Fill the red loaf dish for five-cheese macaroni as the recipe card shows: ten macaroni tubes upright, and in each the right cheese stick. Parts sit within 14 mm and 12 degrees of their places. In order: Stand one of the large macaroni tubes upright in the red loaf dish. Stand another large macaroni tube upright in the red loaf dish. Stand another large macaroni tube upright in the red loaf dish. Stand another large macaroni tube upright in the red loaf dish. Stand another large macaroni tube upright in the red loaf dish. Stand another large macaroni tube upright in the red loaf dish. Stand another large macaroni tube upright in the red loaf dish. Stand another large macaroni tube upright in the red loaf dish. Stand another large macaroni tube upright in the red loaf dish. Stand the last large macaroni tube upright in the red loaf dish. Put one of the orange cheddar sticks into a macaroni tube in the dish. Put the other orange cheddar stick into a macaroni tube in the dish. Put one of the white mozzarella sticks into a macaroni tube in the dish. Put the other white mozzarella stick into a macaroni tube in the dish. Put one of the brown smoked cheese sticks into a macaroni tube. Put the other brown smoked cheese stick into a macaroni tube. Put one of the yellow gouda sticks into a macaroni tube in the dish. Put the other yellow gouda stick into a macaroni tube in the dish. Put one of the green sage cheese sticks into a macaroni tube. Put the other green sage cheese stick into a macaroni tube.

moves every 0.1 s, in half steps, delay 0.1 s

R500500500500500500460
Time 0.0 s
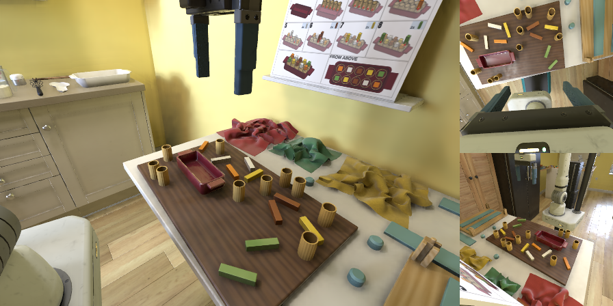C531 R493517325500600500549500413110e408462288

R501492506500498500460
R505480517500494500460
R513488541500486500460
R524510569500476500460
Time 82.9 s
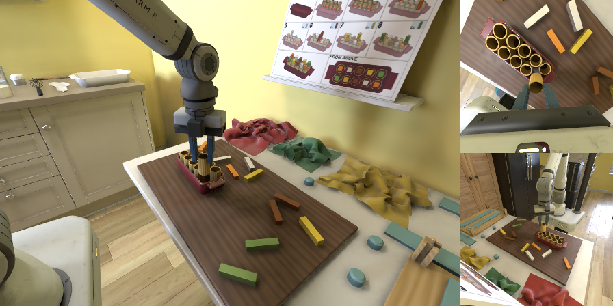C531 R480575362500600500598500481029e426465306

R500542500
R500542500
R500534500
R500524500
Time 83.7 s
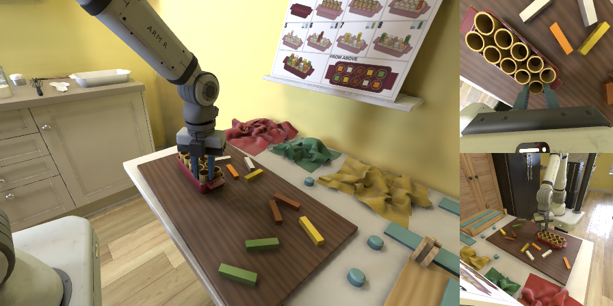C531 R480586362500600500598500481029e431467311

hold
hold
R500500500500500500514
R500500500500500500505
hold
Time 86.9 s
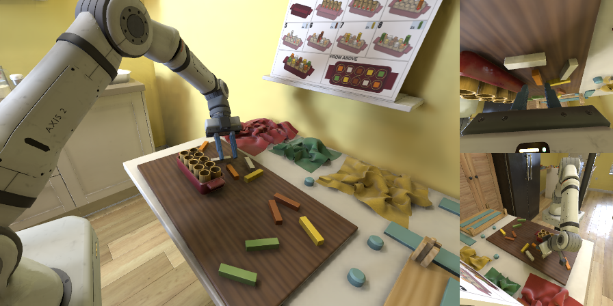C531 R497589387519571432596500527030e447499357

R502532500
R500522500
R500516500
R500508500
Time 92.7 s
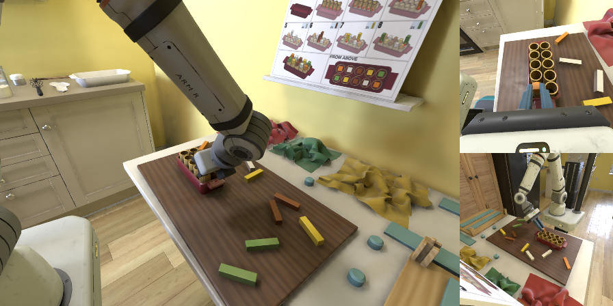C531 R481581362460571558582501557014e446471304

hold
R500500500500500500514
R500500500500500500507
hold
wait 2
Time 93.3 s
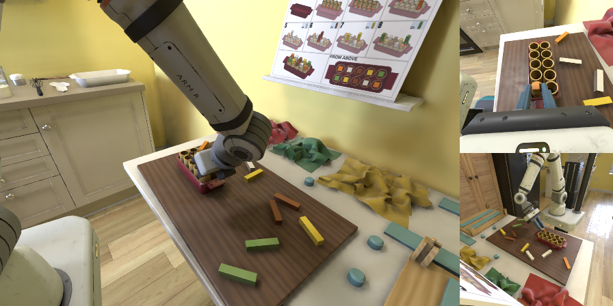C531 R481581362460571558582501557021e446471304

hold
R500484500
R499468504498502500500
R498458522493506495500
R497460548482512489500
R498470581469522482500
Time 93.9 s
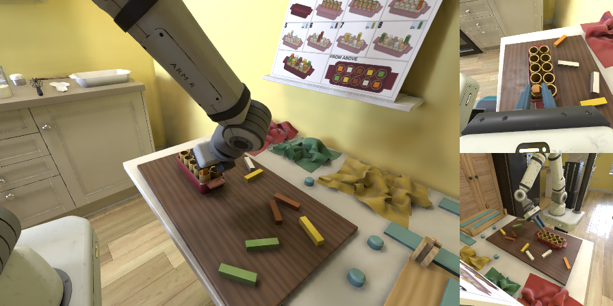C531 R481576364461573557583501555021e442469303

R496482601457530478500
R496492603453532477500
R497498595453532479500
R496502589450534483500
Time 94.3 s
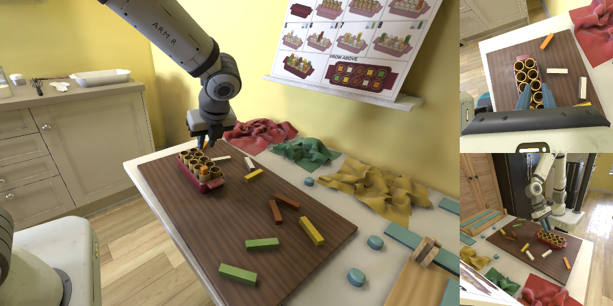C531 R480572382481590540592502539021e432467309

R496506589448536487500
R494510592443538488500
R494514592441538489500
R491518596440538493500
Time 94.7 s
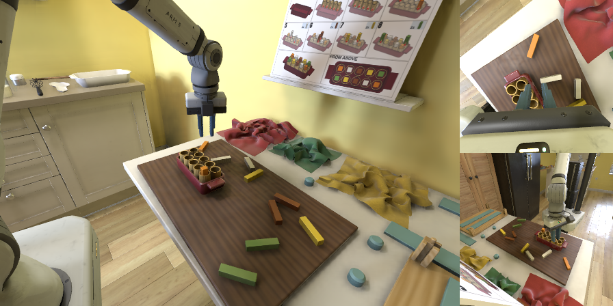C531 R479573403499600501599501513021e435477334

R489524594441538500500
R488534587447534503500
R489540575457528504500
R490544553467520504500
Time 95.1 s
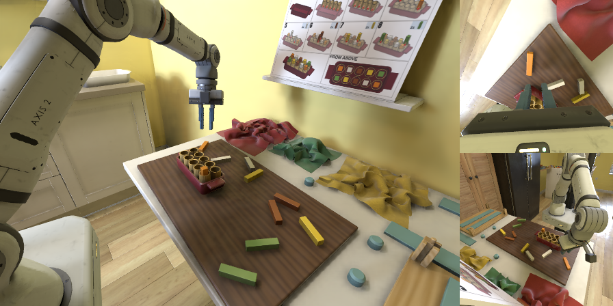C531 R477577420497594467600500490021e441497357

R492544533477514506500
R495536515485510505500
R499524504
R500510498498502502500
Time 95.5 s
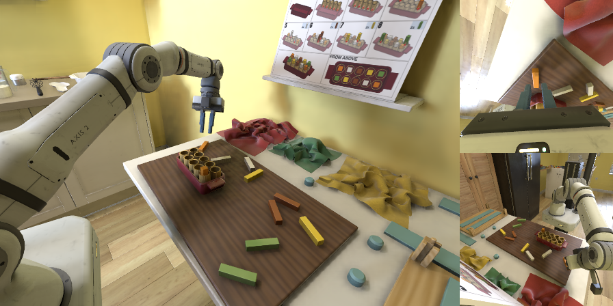C531 R475586428490587451598500479021e445520372

R500504498
hold
hold
hold
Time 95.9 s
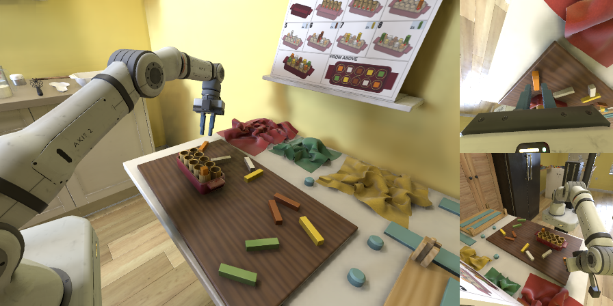C531 R475588428489586450598500478021e445522373

R500516502500504500509
R502532502500508500500
R502540502
R500534500
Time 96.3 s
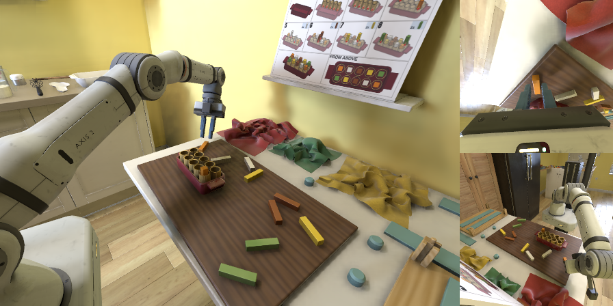C531 R476592428487586450597500475026e446524373

R498524500
R500514500
R502506500
R500502500
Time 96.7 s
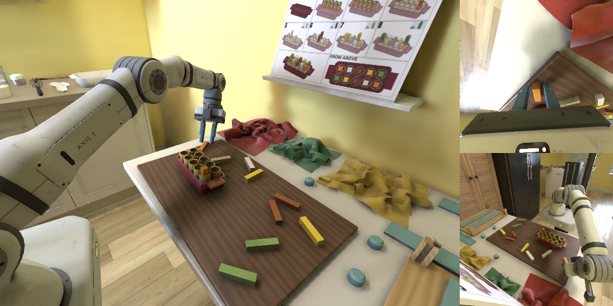C531 R475596428487586450597500475030e446526374

hold
hold
hold
R500500500500500500482
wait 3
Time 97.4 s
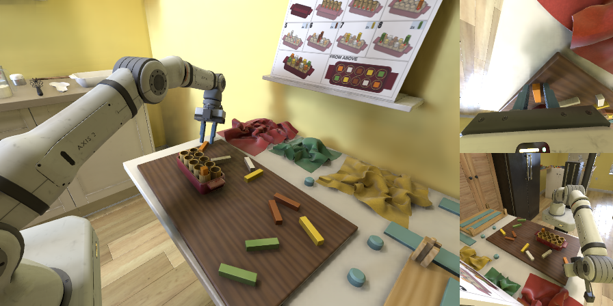C531 R475596428487586450597500475019e446526374

hold
hold
hold
R500498500500500500496
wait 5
R500480500
R500458500507504497500
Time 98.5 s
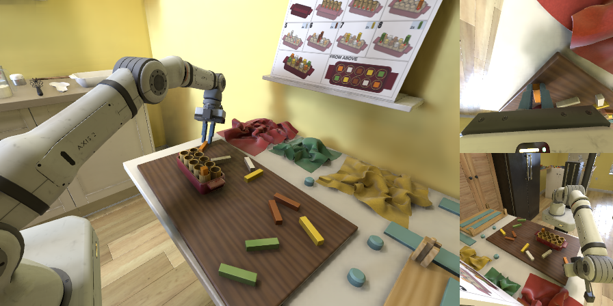C531 R475596428487586450597500475014e446526374

R498430498526512492500
R495414493545522486500
R493412484557528478500
R492422476561530474500
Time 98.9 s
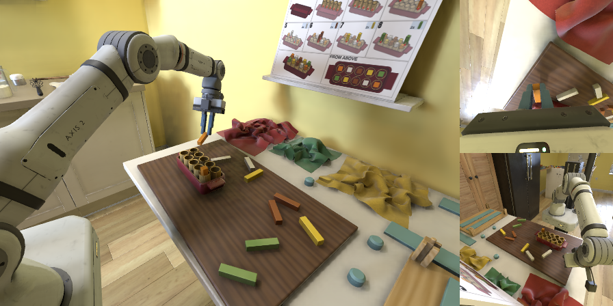C531 R475584428488593466595500467014e444509366

R492434468560530470500
R493442460561530468500
R492452454557530464500
R495458448554530461500
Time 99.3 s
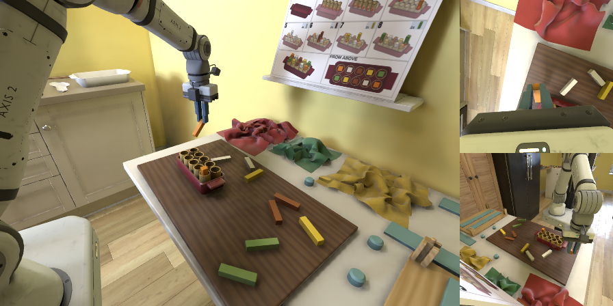C531 R474570422505599508585500448014e433479339

R493466448548528462500
R492474452539524464500
R493482458532520469500
R495486462527518474500
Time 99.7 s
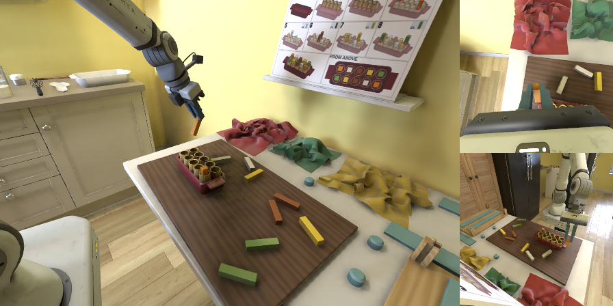C531 R473563412535586537574499432014e420466316

R497488463522516478500
R496490465520514477500
R495494462520514477500
R493496460520514477500
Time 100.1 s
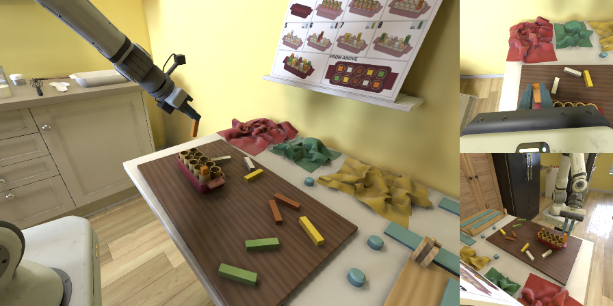C531 R471561403555570546565499424014e414463305

R495498460518512477500
R494502464516512479500
R495508473513510484500
R497510483508506489500
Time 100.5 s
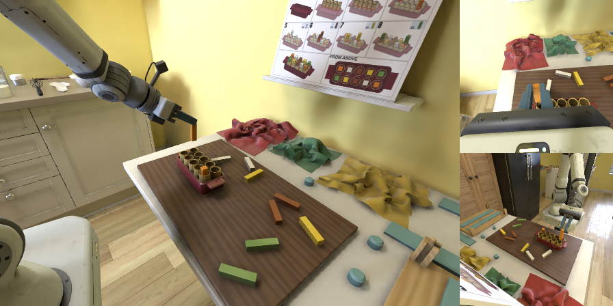C531 R470561395568555548558499419014e412463303

R499508492
R500504498
hold
hold
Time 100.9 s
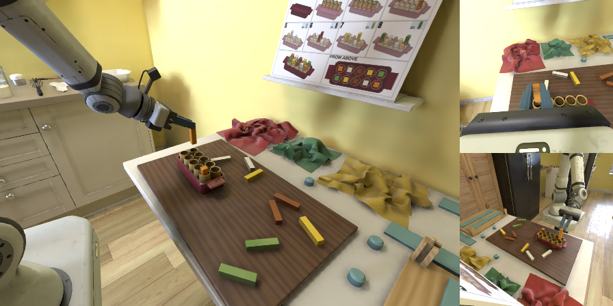C531 R469562394571552548557499418014e412463304

hold
R498512502
R493524503
R495530503
R498526500
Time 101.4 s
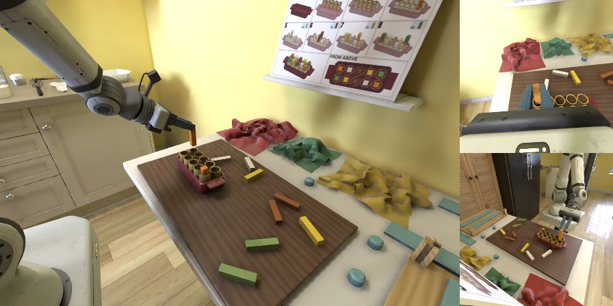C531 R469565394571552548557499418014e413463307

R500528498
R500532500
R500538500
R500542500
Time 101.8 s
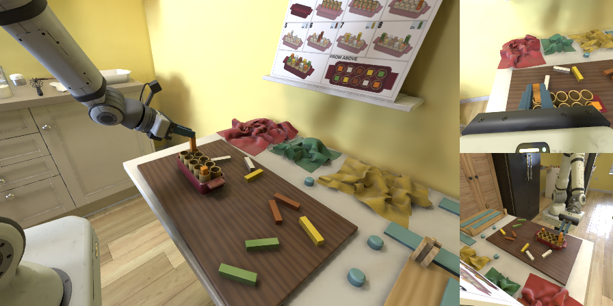C531 R469572394571552548557499418014e415465314

R500538500
R500532500
R500524500
R500516500
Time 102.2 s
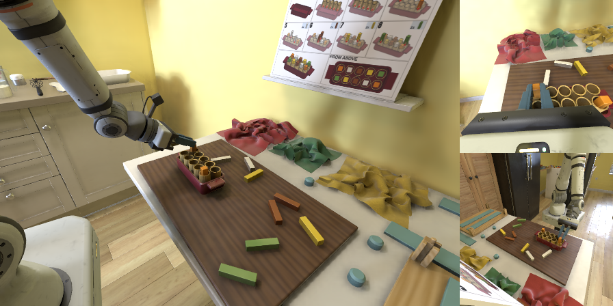C531 R469579394571552548557499418014e416468322

R500508500
R500504500
hold
R500502500
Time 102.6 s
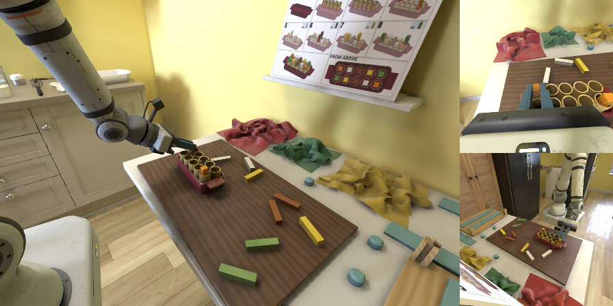C531 R469581394571552548557499418014e417468323

hold
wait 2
R500498500500500500514
R500500500500500500507
hold
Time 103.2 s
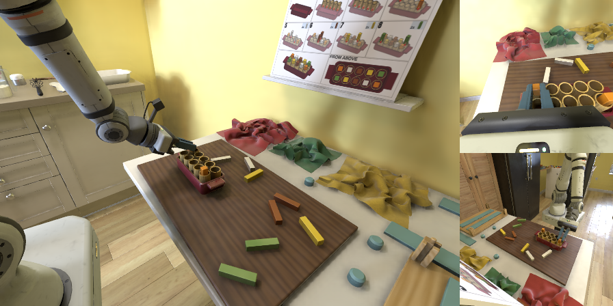C531 R469581394571552548557499418022e417468323

R500500500
hold
hold
R500484500
R502468498497502504500
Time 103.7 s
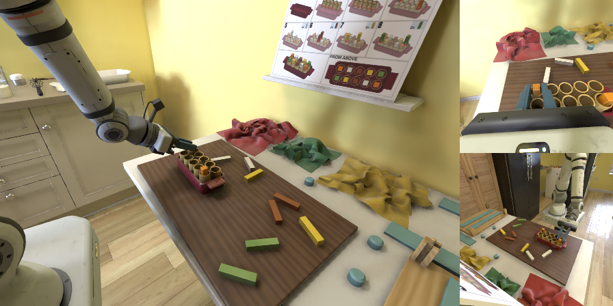C531 R469581394571552548557499418021e416468322

R516464501489506516500
R530472503481508527500
R535484506478506533500
R531492506480506533500
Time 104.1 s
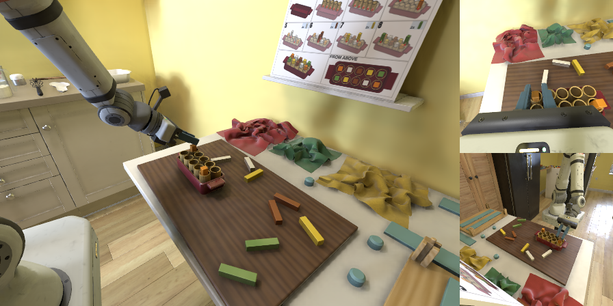C531 R472575394567562542554499416021e416465315

R527500507482506533500
R525502507482506531500
R526504505480506533500
R526504505479506535500
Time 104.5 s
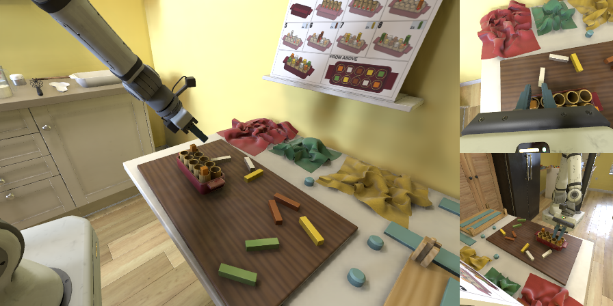C531 R478574396552580530550500414021e419466314

R528508505478508541500
R531512506474510552500
R535512506471510562500
R537514511470510568500
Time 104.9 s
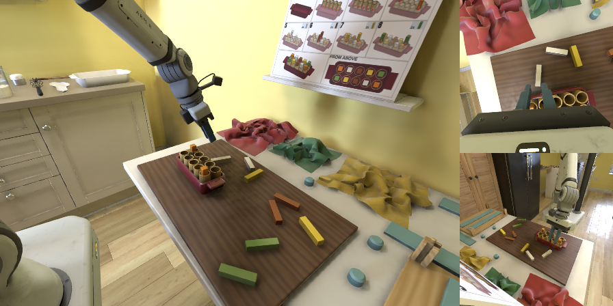C531 R484575397529595514545499411021e427469321

R535516510472512568500
R535518510474512566500
R535522508475512562500
R531526508478510557500
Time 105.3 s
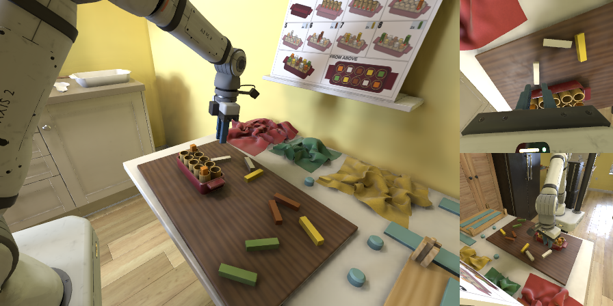C531 R491578399483598494537500407021e447483336

R526532505481508547500
R516532503487508538500
R508530501491506529500
R502522500493504519500
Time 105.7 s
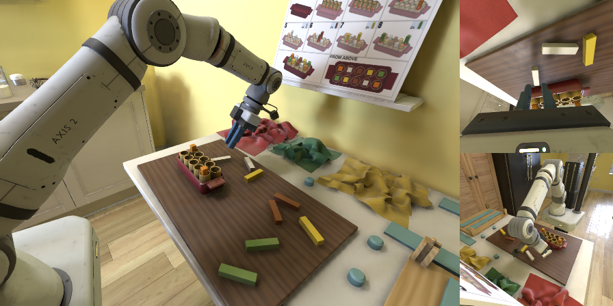C531 R497585400447583484531501405021e467506348

R500514500496502511500
R498506500
hold
hold
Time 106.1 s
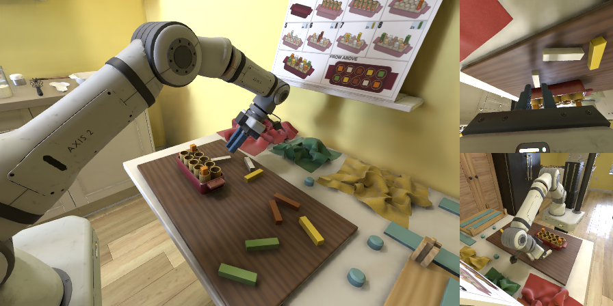C531 R497587400441579482530501404021e469510349

hold
hold
R498516500498498500509
R496532501498494500500
R498540502
